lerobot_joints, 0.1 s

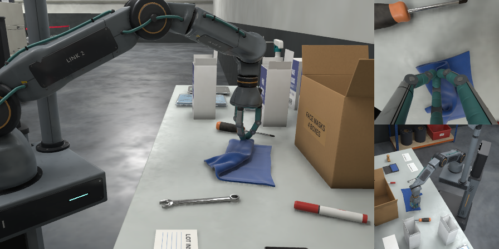R joints -73 58 55 -23 80 66, 255 625 42, 0 0 -100, 96 -28 0, 2, tips 0 -9 148, 8 5 148, -8 4 148. Torso joints 537. Camera 850 -160 380, -70 65 -30, 68 74 0
{"j1.pos": -72.6, "j2.pos": 57.5, "j3.pos": 55.1, "j4.pos": -22.5, "j5.pos": 79.7, "j6.pos": 65.8, "grip.pos": 1, "thumb_x.pos": 0.0, "thumb_y.pos": -8.7, "thumb_z.pos": 147.6, "index_x.pos": 8.1, "index_y.pos": 4.6, "index_z.pos": 148.3, "middle_x.pos": -7.8, "middle_y.pos": 4.4, "middle_z.pos": 148.2, "t1.pos": 537.2}

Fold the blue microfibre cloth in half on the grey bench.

{"j1.pos": -72.5, "j2.pos": 57.2, "j3.pos": 53.1, "j4.pos": -23.7, "j5.pos": 82.7, "j6.pos": 64.7, "grip.pos": 3, "thumb_x.pos": 0.0, "thumb_y.pos": 6.0, "thumb_z.pos": 139.8, "index_x.pos": -9.8, "index_y.pos": -5.6, "index_z.pos": 136.4, "middle_x.pos": 10.5, "middle_y.pos": -5.7, "middle_z.pos": 136.3, "t1.pos": 537.2}
